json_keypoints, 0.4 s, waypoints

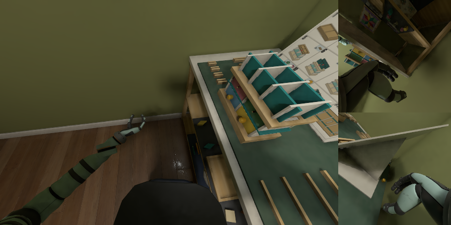R 352 -746 897, 31 -8 -95, 95 0 31, 35, tips 13 15 104, 18 63 105, 3 63 105. L 498 184 704, 100 -5 6, 5 100 0, 36, tips 12 -15 105, 18 -63 105, 3 -63 105. Base. Camera 217 2 1220, 52 3 -86, 4 -100 -1
{"right": {"points": [315.2, -736.1, 1010.8, 325.9, -746.0, 888.5, 378.5, -746.1, 905.7], "thumb": [12.6, 15.1, 104.4], "index": [17.9, 62.9, 104.8], "middle": [2.9, 63.3, 105.0]}, "left": {"points": [378.8, 189.6, 697.0, 499.8, 211.5, 703.9, 497.1, 155.9, 703.7], "thumb": [12.3, -15.0, 104.8], "index": [17.5, -63.2, 105.2], "middle": [3.3, -63.3, 105.3]}, "base": [0.0, 0.0, 0.000]}

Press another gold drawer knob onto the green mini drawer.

{"right": {"points": [364.1, -735.0, 994.1, 374.5, -745.2, 871.8, 427.2, -745.2, 888.8], "thumb": [12.7, 15.2, 104.4], "index": [17.8, 62.6, 104.7], "middle": [3.0, 62.9, 104.9]}, "left": {"points": [379.0, 189.5, 696.9, 500.0, 211.4, 703.8, 497.3, 155.9, 703.7], "thumb": [12.4, -15.1, 104.8], "index": [17.5, -63.4, 105.2], "middle": [3.3, -63.4, 105.2]}, "base": [0.1, -0.6, 0.000]}
